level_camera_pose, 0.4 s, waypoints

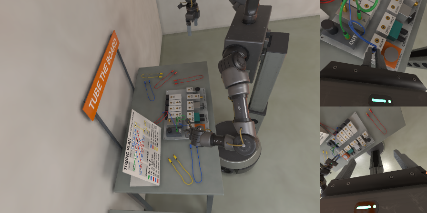R 93 681 1169, 0 100 0, 42 0 91, 110. L 7 1136 689, -12 76 64, 98 0 19, 12. Base. Camera 2083, -14 77 62, 98 18 0
R523670542500600500542500591110 L502784422488576564598500519012 B500500500

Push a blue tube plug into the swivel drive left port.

L501785422486573566598501519000
